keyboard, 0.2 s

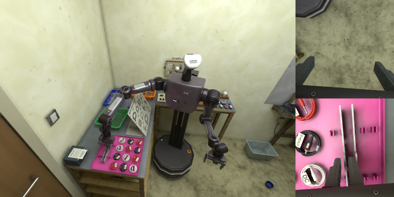R -312 960 641, -2 99 -13, -99 -1 14, 13. L 510 1037 549, 0 100 0, 89 0 -46, 110. Base. Camera 1818, 0 59 81, 100 0 0

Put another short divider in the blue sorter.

R> f16
